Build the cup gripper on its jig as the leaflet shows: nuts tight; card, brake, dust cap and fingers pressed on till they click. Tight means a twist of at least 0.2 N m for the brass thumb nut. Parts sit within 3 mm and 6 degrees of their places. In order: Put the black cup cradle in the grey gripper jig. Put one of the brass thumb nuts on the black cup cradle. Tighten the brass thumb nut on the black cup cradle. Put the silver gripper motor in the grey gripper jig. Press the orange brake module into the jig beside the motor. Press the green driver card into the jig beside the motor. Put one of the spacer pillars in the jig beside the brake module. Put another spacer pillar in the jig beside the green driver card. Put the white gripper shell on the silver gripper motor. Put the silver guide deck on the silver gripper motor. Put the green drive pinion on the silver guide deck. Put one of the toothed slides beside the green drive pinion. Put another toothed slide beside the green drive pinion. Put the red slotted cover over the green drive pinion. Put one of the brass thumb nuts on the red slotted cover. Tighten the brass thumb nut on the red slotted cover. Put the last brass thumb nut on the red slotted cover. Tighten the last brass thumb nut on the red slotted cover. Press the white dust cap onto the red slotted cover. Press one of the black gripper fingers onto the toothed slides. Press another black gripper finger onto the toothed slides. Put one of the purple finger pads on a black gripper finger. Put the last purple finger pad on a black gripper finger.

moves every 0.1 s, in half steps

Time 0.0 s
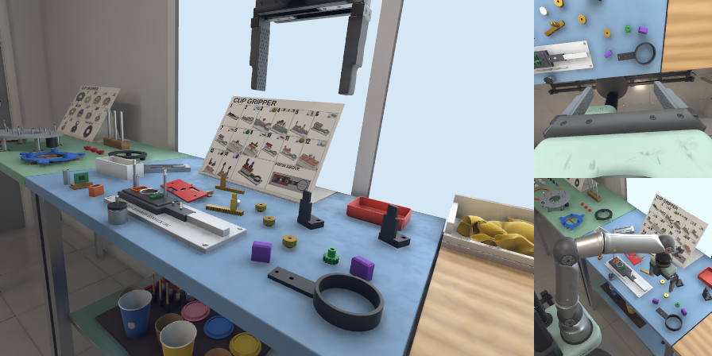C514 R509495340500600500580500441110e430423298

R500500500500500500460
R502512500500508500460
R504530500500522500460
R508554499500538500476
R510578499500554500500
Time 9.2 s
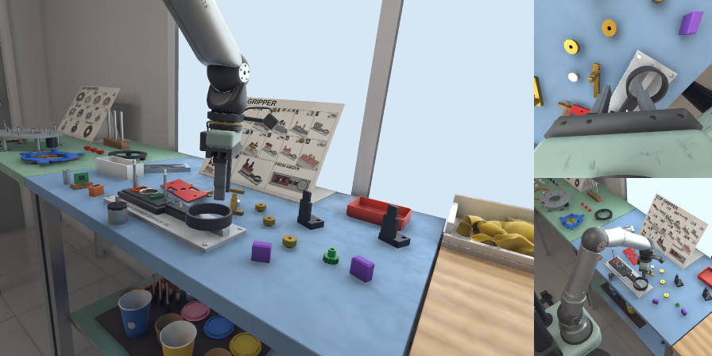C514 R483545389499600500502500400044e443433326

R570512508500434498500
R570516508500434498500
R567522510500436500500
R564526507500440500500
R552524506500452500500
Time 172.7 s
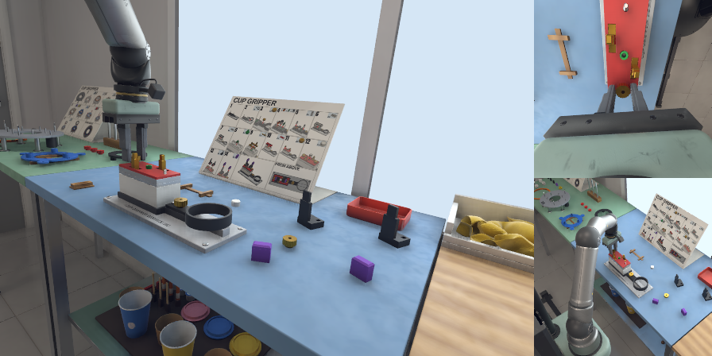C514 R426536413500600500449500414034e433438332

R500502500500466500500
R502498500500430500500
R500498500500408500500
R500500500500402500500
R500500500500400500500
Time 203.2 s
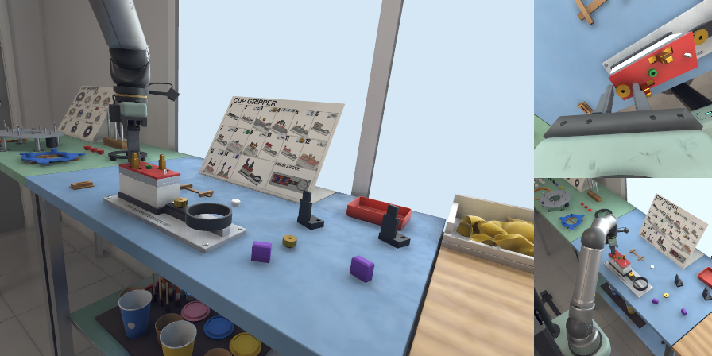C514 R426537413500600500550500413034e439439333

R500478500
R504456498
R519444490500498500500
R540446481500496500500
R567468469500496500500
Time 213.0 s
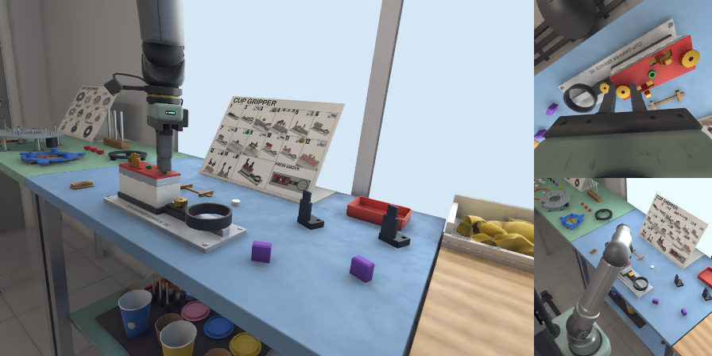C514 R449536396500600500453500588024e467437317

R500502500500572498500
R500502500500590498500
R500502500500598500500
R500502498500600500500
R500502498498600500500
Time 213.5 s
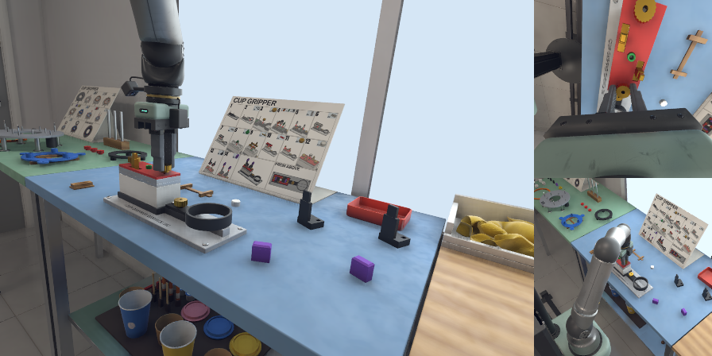C514 R449536396500600500530500595024e459434317

R500502498498598500500
R500502496498600500500e482496501
R500502496498600500500
R500502496498600500500
R498502496498600500500
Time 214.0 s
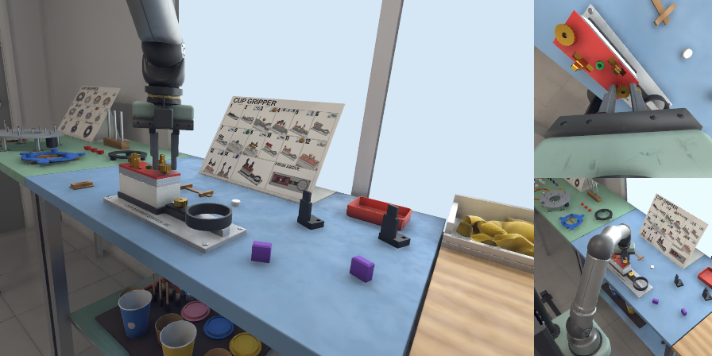C514 R450536397500600500598500520024e453432318

R498502496498598500500
R498502496498600500500
R496502496498600500500
R496502496500600502500
R496502496500600502500
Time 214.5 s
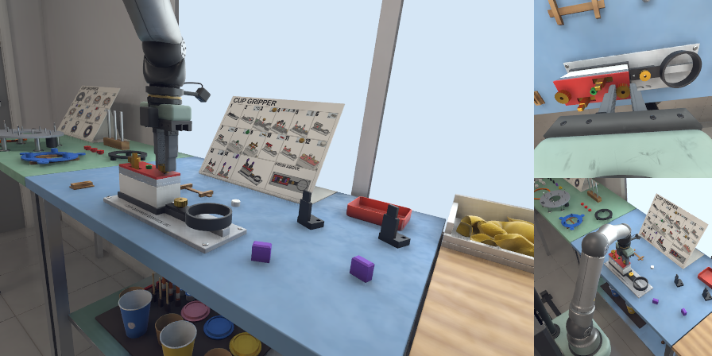C514 R450536397500600501578500438024e447431318

R496502496498598500500
R494502496498598500500
R494502498500600502500
R494502498500600502500
R494502498500600502500
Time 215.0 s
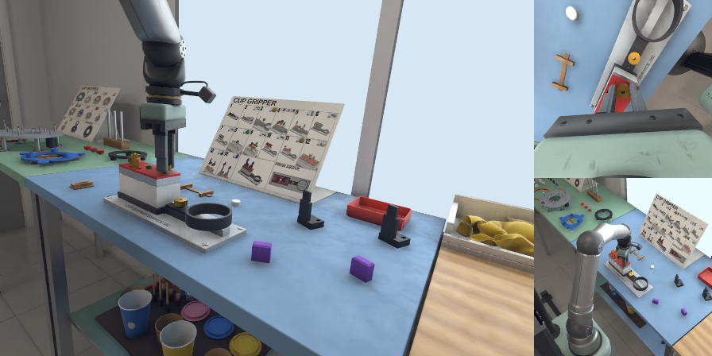C514 R450536396500600500493500400024e442431319

R494502500500598502500
R494502500500594500500
R494502500500578500500
R494502501500552502510
R496502502500508502508
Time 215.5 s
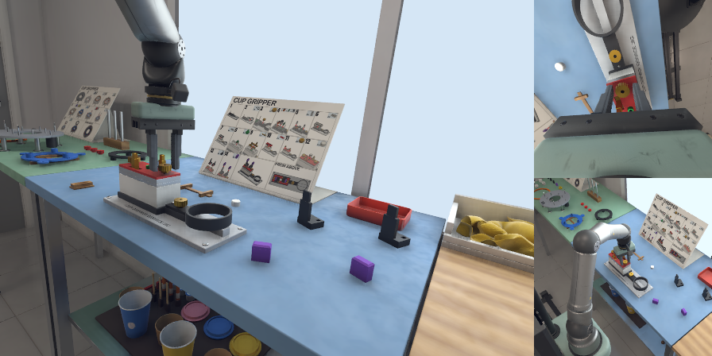C514 R449536396500600500425500434033e438431319

R498502500500466500500
R500500500500432500500
R500500500500410500500
R500500500500402500500e524500498
R500500500500400500500
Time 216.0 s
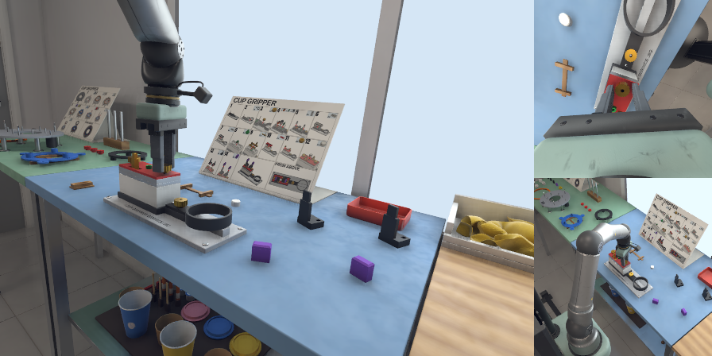C514 R449536396500600500491500400032e441431319

R500500500500400500500
R498500500500400502500
R500500500500400502500
R502502500500402500500
R500500500500402500500
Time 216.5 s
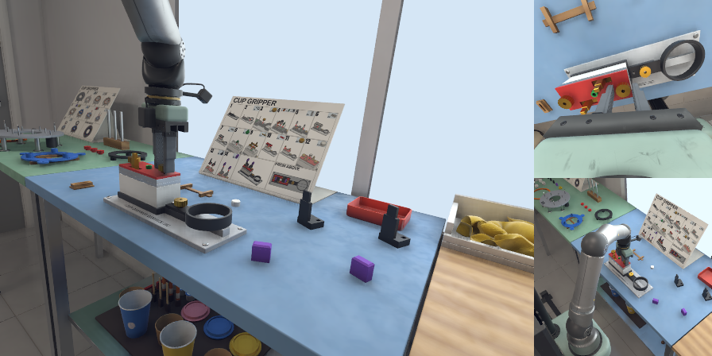C514 R449536396500600500577500436032e446431318

R500500500500400500500
R500500500500400500500
R500500500500400500500
R500500500500402500500
R500500500500402500500
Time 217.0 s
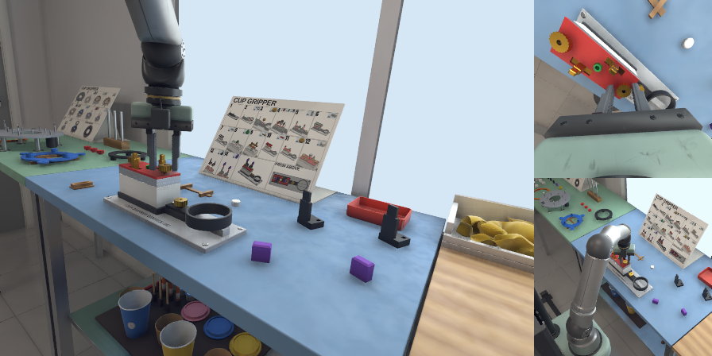C514 R449536396500600500599500517032e452432318

R500500500500400500500
R500500500500402500500
R500500500500402500500e530508498
R500500500500402500500
R502500500500400500500
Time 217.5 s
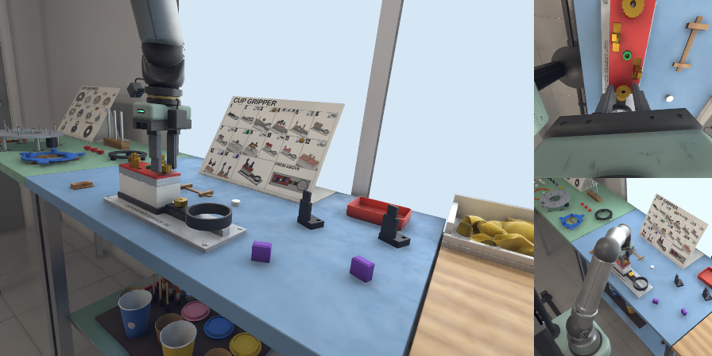C514 R449536396500600500534500594032e459434318

R498500500500400500500
R500502500500402500500
R500500500500406500500
R500500500500422502500
R500500500500444502500
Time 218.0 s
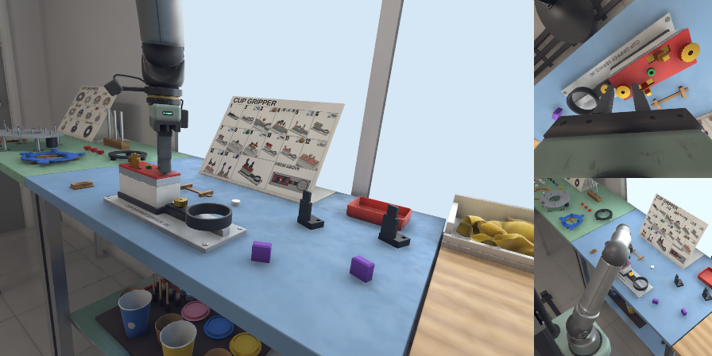C514 R449536396500600500452500588032e467437317

R500500500500472500500
R500500500500492500500
hold
hold
hold
R500500500500522500468
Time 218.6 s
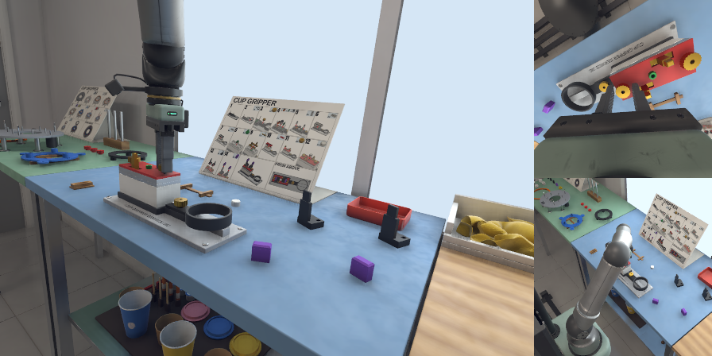C514 R449536396500600500445500583032e468437317

R500500500500546500500
R498500500500570498500
R498500500500590500500
R498500500500598500500
R498500498500598500500
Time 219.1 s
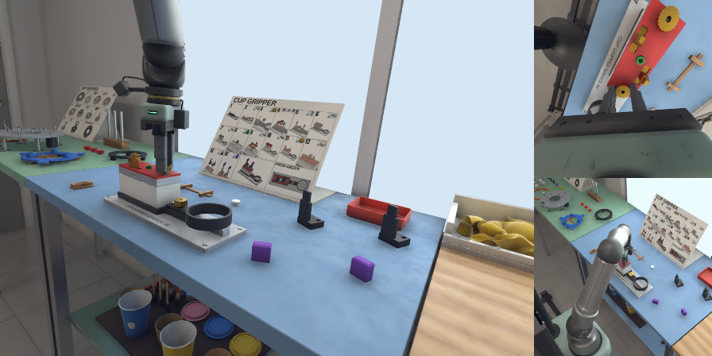C514 R450536396500600500503500600025e461434317

R498500498500598500500
R498500498498600500500
R498500498498600500500
R498500498500600500500e482496501
R498500498498598500500
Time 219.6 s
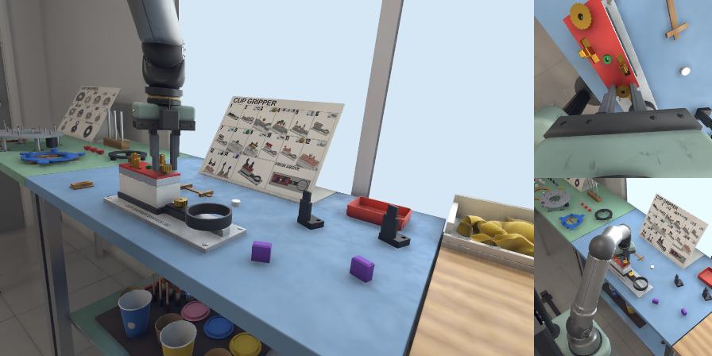C514 R450536396500600500584500554025e454432318

R498500498498598500500
R498500498500600500500
R498500498500600500500
R498500498498598500500
R496500498498598500500
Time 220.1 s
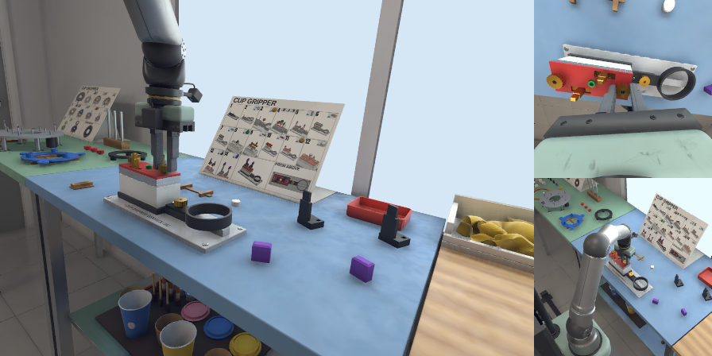C514 R450536396500600500589500454025e448431318

R496500498500600500500
R496500498500600500500
R496502498498598500500
R496502498498598500500
R496502498500598500500
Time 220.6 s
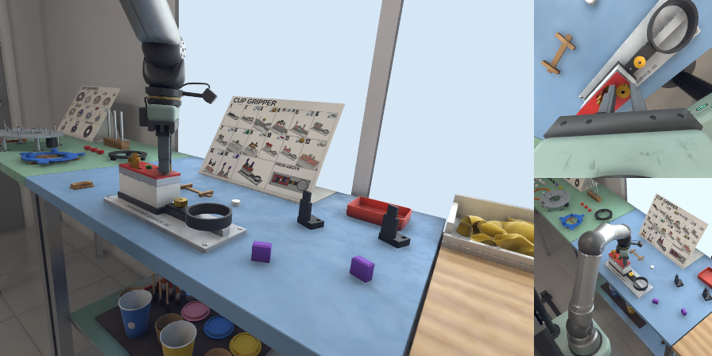C514 R450536396500600500513500401025e443431319

R496502498500600500500
R496502498500600502500
R496502500500596502500
R496502500500578500500
R496502500500550500510
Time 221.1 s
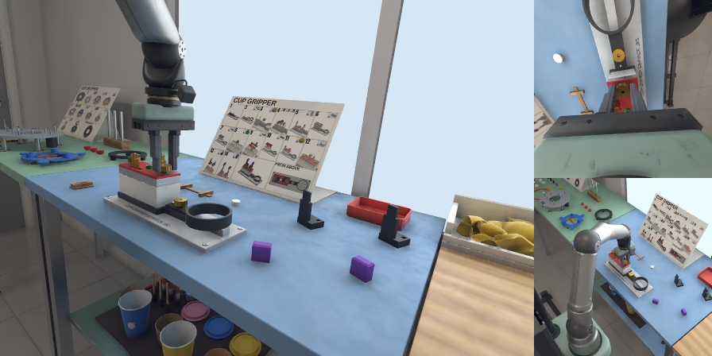C514 R450536396500600500430500428025e438431319

R496502500500508500508
R498500500500466500500
R502500500500430500500
R500500500500408500500
R500500500498402500500
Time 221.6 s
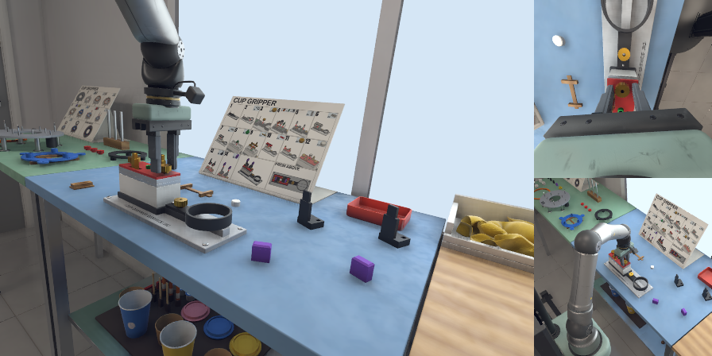C514 R449536396500600500463500407033e440431319

R500500500498402500500e524502498
R500500500500400502500
R500500498500400502500
R500500500500400500500
R500500500500402500500
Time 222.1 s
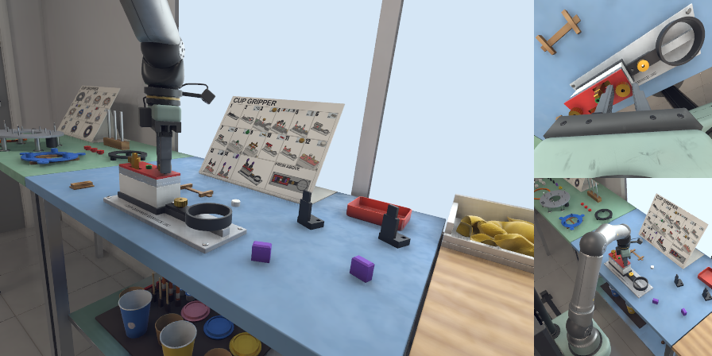C514 R449536396500600500555500417033e445431319

R500500500500402500500
R500500500500400500500
R500500500500400500500
R500500500500402500500
R500500500500402500500
